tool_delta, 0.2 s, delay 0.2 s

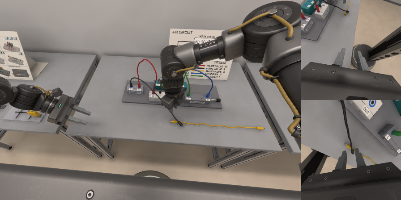R 114 550 341, 15 99 -3, 68 -9 73, 25. L -280 503 265, 77 64 -6, -7 0 -100, 34. Base. Head 5 54. Camera 657, 0 81 58, 100 0 0

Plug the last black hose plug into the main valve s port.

R454505522509482495500 L500500500 B500500500
